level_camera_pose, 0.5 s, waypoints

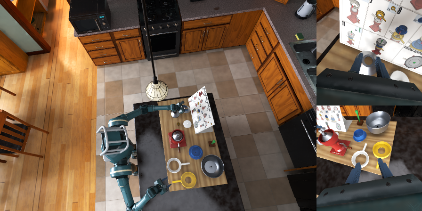R -30 1681 37, 59 70 39, 55 1 -84, 49. L 183 1866 779, 70 67 23, 31 0 -95, 36. Base. Camera 2900, -6 91 40, 100 7 0
R492920259559570539555501416049 L546966445570567523531500405036 B500500500

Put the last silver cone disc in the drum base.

L535935414574567506508500400027
